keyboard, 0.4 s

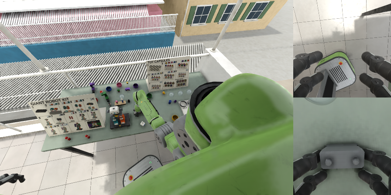R -46 835 418, 0 100 0, 99 0 16, 49, tips 18 -32 147, 18 33 147, -18 33 147, -18 -32 147. L -592 622 -69, 1 100 0, -6 0 100, 57, tips 19 36 147, 18 -37 146, -18 -37 147, -18 36 147. Base. Camera 853, 0 82 58, 100 0 0

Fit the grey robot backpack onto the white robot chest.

R> a1 r4 x18 thumb 0 10 -4 index 0 -14 -5 middle 0 -16 -5 ring 0 15 -5
